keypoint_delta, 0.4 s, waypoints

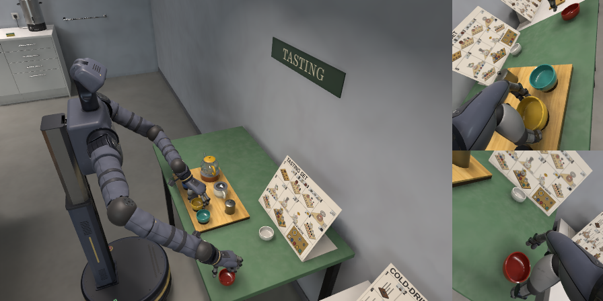R 0 1117 782, 0 100 0, 89 0 45, 87, tips 15 -4 125, 23 98 126, 7 97 126, -10 40 66, -22 39 60. L -144 1125 1176, 1 100 0, -92 1 39, 64, tips 15 -6 125, 24 -85 126, 6 -86 125, -10 -42 56, -22 -42 51. Base. Camera 1186, 0 56 83, 100 0 0

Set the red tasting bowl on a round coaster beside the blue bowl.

R499501500504499502496499499t500500500i500500500m500500500r500500500l500500500 L500464500484500507516500493t500508500i500490500m500491500r500501503l500501503 B500500500
